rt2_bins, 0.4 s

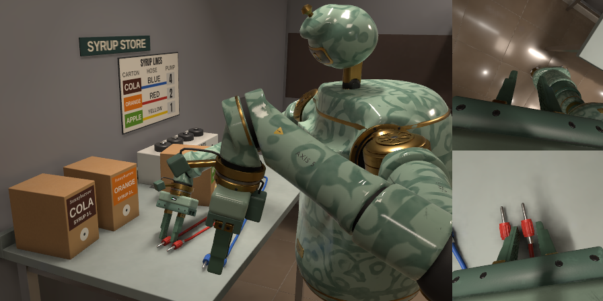R 471 -227 880, 27 38 -88, 81 -59 0, 29. L 366 338 1133, 19 -6 -98, -26 -97 1, 35. Base. Camera 406 908 1460, -8 -96 -28, -100 8 1

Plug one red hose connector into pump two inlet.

0 128 128 124 128 128 128 188 128 128 128 128 128 128 173 128 128 128
